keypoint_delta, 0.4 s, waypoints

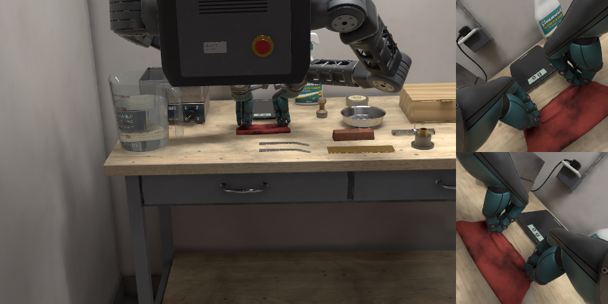R 151 699 2078, 0 100 0, -39 0 92, 0, tips 14 38 124, 21 49 125, 4 49 125, -13 47 122. L 36 698 2072, 0 100 0, -7 0 -100, 0, tips 15 -39 125, 22 -52 126, 4 -49 126, -13 -47 121. Base. Camera 1622, -2 36 93, 100 4 0

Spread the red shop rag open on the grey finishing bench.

R500500500t502511497i499493498m500499499r500500500 L500500494t501485495i498510496m500505497r500500500 B500500500
